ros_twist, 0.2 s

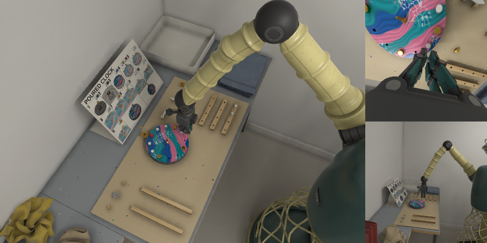R 693 -326 106, -1 -1 -100, -32 -95 1, 8. Base. Camera 616 369 1336, 7 -51 -86, -99 -11 -1

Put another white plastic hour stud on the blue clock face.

twist: {linear: {x: 0.110, y: 0.211, z: -0.002}, angular: {x: 0.00, y: 0.00, z: 0.00}}
gripper: {position: 0.000}
cmd_vel: {linear: {x: 0.000, y: 0.000}, angular: {z: 0.00}}
